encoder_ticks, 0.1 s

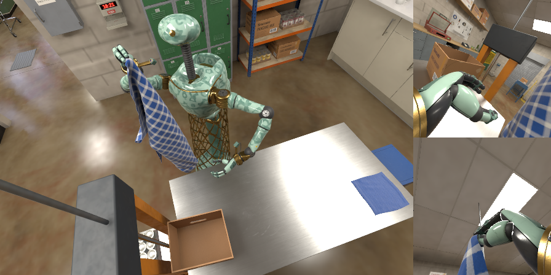R joints 118 18 124 85 -5 34 -60, 382 25 783, 50 81 30, 11 -41 91, 0, tips 11 33 105, 18 41 105, 4 37 105. L joints 92 95 45 104 -143 36 110, 367 263 185, 26 -93 -25, -96 -27 0, 50, tips 12 -8 104, 18 -71 105, 4 -70 105. Torso joints 840. Camera 722 527 1122, -44 -34 -83, -46 88 -11
3386,2253,3462,3019,1986,2430,1365,0,11,33,105,18,41,105,4,37,105,3094,3129,2560,3227,425,2462,3304,50,12,-8,104,18,-71,105,4,-70,105,840

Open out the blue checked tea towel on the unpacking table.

3363,2245,3492,3013,1982,2363,1410,0,15,58,94,16,25,97,4,31,101,3089,3075,2564,3152,376,2523,3372,50,12,-8,105,17,-72,105,3,-70,105,840
